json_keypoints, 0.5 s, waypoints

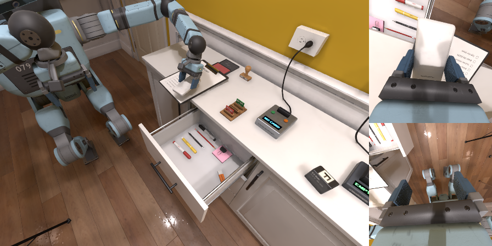R 586 65 485, 0 0 -100, 0 -100 0, 94. L 567 508 290, 6 -35 -94, -99 -16 0, 67. Camera 1096 89 818, -50 37 -78, 61 79 -2
{"right": {"points": [586.1, 65.5, 605.3, 586.3, 122.5, 485.3, 586.0, 8.5, 485.3]}, "left": {"points": [559.3, 549.6, 402.7, 523.4, 500.9, 290.3, 609.7, 514.6, 290.7]}}

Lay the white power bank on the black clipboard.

{"right": {"points": [586.3, 64.8, 605.0, 586.4, 121.8, 485.0, 586.2, 7.8, 485.0]}, "left": {"points": [490.3, 620.2, 384.1, 450.0, 579.5, 271.8, 527.4, 576.7, 271.7]}}
